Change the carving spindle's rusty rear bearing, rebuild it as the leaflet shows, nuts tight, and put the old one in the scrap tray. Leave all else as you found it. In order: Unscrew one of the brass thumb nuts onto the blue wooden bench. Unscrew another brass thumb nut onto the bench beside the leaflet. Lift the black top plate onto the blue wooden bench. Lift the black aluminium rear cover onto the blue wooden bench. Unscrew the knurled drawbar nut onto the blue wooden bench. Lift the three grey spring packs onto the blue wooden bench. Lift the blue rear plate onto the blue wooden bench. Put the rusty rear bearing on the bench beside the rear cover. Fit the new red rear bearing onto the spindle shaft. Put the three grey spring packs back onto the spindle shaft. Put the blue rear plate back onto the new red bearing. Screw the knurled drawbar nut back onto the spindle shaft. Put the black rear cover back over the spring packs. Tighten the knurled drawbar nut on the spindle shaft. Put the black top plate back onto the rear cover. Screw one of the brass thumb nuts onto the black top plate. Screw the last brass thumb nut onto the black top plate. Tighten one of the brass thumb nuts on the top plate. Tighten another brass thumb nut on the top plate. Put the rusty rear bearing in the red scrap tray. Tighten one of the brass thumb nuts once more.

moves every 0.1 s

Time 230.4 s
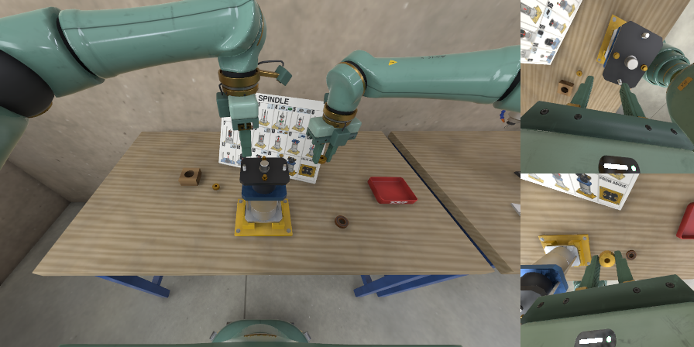C548 R545583341500600501598500522027e598516294 L490564332500600500520500402048e424517304 E500548

R485446491499492500500 L455505531500480500500
R476456485500492500500e485471495 L458514528500479500500
R466467478500491500500e481476498 L462524525500478501500
R458481473500491500500 L469537520500478501500
R456493472499492500500 L478545514501480500500
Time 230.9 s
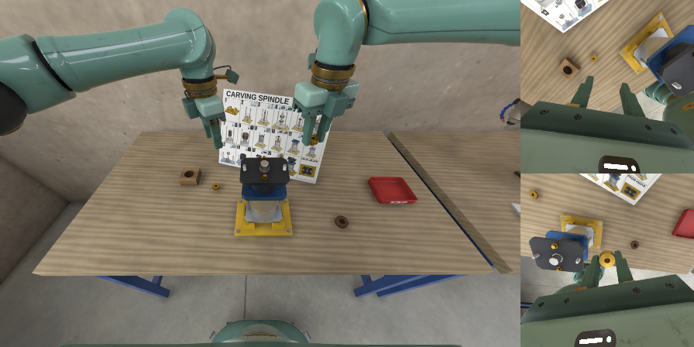C547 R530563332500600501593500537027e590502293 L469575347500600499556499417048e413523302 E500548

R463499476499494500500 L484550510501481500500
R472501481500496500500 L488552508501481500500
R483501488 L490553507501482501500
R492500494500499501500 L490553506500482501500
L490553506500482500500
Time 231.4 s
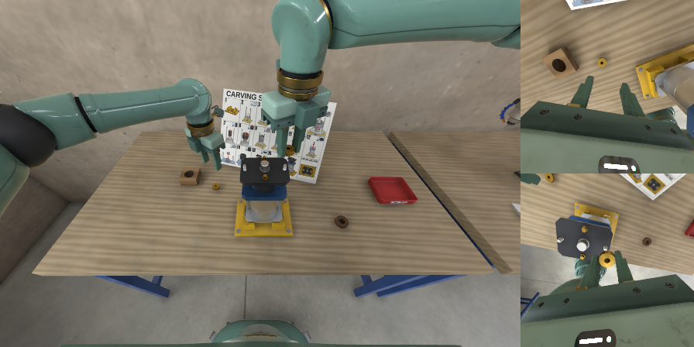C548 R517563324500600500590500543027e582501295 L462603352499600499582500442048e411538302 E500548

R499499499 L491552506501484500500
L494544504501486500500
L498532502501489499500
L500518500501493499500
L501508499501496500500
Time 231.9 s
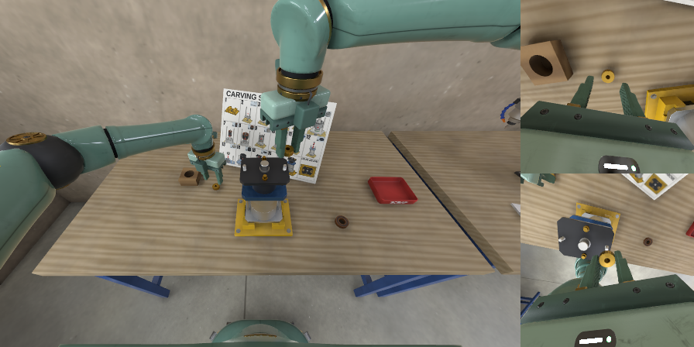C548 R517563324500600500590500543027e582501295 L458623354500600499593500463048e412549302 E500548

L501503499
hold
hold
hold
R500509499 L500507499
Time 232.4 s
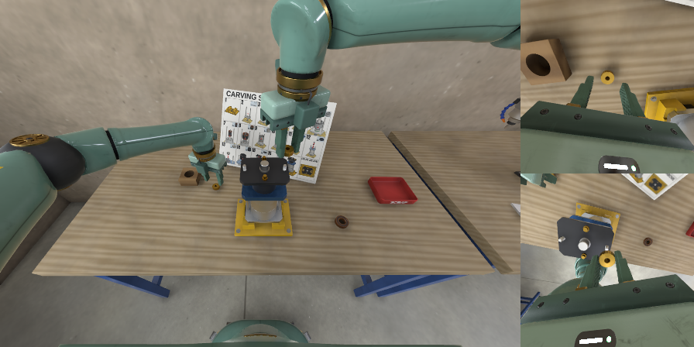C548 R517563324500600500590500543027e582501295 L459625354500600500593500464048e412550302 E500548

R499518499 L500515499
R499520499 L500519499
R500518499 L501517499
R500514499 L501513498
R500512499 L500507499
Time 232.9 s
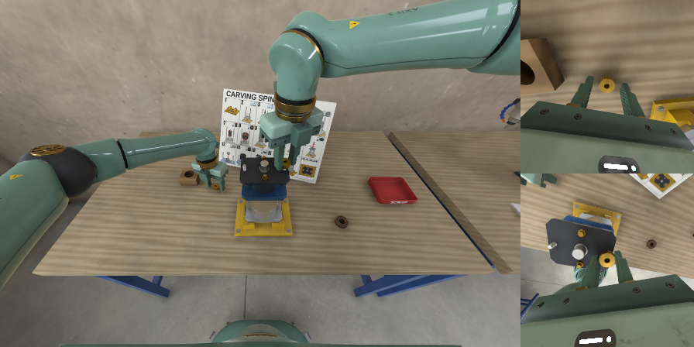C547 R516573324500600500590500543027e582506298 L459633354500600500593500464048e414555302 E500548

R500507500
R500504500
L500500500500500500460
L500500500500500500460
L500500500500500500469
